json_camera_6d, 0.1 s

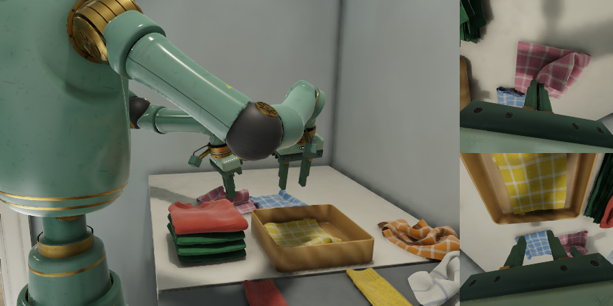R 152 71 1006, -5 88 47, -94 12 -32, 43. L 3 108 1128, 18 90 40, -39 -31 87, 2. Base. Camera 1222, 1 -97 -24
{"right": {"position": [0.152, 0.071, 1.006], "rotation": [0.337, 0.461, -0.821, -0.940, 0.120, -0.318], "gripper": 0.043}, "left": {"position": [0.003, 0.108, 1.128], "rotation": [-0.904, 0.311, -0.294, -0.389, -0.313, 0.866], "gripper": 0.002}, "base": [0.000, 0.000, 0.000]}

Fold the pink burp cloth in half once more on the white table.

{"right": {"position": [0.152, 0.071, 1.006], "rotation": [0.337, 0.461, -0.821, -0.940, 0.120, -0.318], "gripper": 0.043}, "left": {"position": [0.008, 0.115, 1.129], "rotation": [-0.898, 0.330, -0.292, -0.392, -0.294, 0.872], "gripper": 0.000}, "base": [0.000, 0.000, 0.000]}
